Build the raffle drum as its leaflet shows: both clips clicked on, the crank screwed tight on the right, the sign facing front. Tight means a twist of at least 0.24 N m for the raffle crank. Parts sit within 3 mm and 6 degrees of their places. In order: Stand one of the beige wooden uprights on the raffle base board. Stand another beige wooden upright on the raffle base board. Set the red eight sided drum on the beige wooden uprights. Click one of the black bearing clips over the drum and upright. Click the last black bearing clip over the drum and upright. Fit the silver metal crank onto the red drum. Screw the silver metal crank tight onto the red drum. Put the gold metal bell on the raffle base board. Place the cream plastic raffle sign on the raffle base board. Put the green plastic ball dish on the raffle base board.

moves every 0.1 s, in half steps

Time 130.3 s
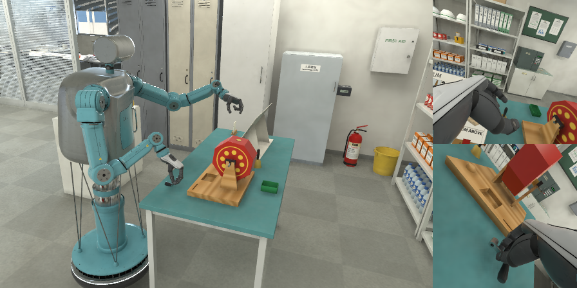C523 R459688567495599489597502475000t516540624i521555625m505554626e385664534 L534624660504558419400498494025t515482625i515427626m506456574e441623697

R529464453495472494500 L492464403503482499500t500491500i500513500
R534470444494468494500 L491464401502482501500t500491500i500506500
R535474440492464493500 L491468401502484501500t500490500i500506500
R535474440494464494500 L492472397502486501500t500493498i501509497m500500499
R535474442494464494500 L495480396t500499500i500503500m499500500
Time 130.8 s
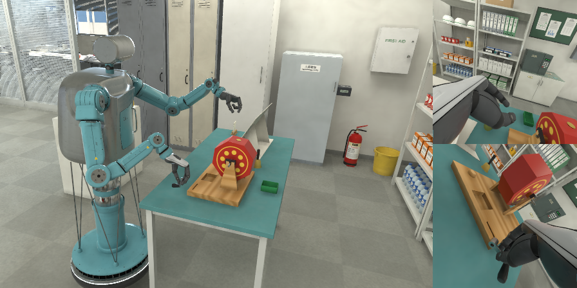C523 R469680552505598483600496506000t516540624i521554625m505554626e389658516 L532616634516560422402499479005t515469624i516441625m507456574e442628687

R536474444494466494500 L495488396500496500500t500499499i500502499
R539474449494466494500 L494500398500500500500t501488497i502510497m500500498e513490464
R543474457494464494500 L494508398499506497500t500499500i500499500m501500500e515478484
R545474464492464491500 L497518401499512497500t500497500i500502500e516472488
R548472467492466491500 L497524401496516499500t501492498i501507498m500500498e514480469
